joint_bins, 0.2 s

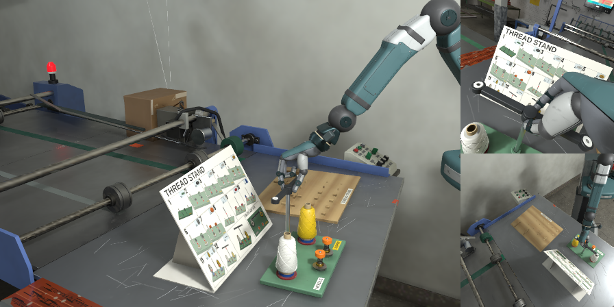R joints 8 26 118 -7 37, 627 -44 229, 25 33 -91, 80 -60 0, 7, tips 15 32 124, 15 63 125, 7 44 65. Torso joints 803. Base. Camera 1010 1162 757, -17 -93 -32, -98 18 -2

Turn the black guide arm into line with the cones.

129 127 130 127 129 0 128 128 128 128 128 128 128 128 128 128 128 128 128
